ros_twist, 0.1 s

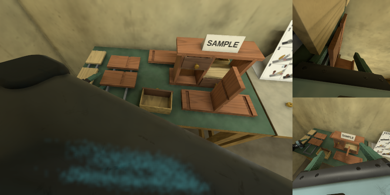R 376 -187 490, 67 56 -50, 72 -66 22, 110. L 367 442 54, 98 -15 -12, 12 -2 99, 83. Base. Head 28 58. Camera 122 32 536, 47 25 -85, 47 -88 0

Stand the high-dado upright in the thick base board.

right_twist: {linear: {x: 0.000, y: 0.000, z: 0.000}, angular: {x: 0.00, y: 0.00, z: 0.00}}
right_gripper: {position: 0.110}
left_twist: {linear: {x: 0.038, y: -0.009, z: -0.001}, angular: {x: 0.00, y: 0.00, z: 0.00}}
left_gripper: {position: 0.084}
cmd_vel: {linear: {x: 0.000, y: 0.000}, angular: {z: 0.00}}
head: {pan: 0.00, tilt: 0.00}
